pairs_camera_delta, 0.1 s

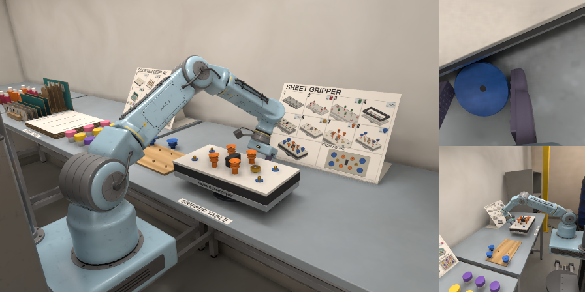R 104 67 1140, -38 93 2, -62 -27 74, 58. Base. Camera 1370, -4 -93 -37

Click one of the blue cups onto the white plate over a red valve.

position x=-1 y=+6 z=-2 grip=-3 | base forward=+0 left=+0 turn_left=+0.0
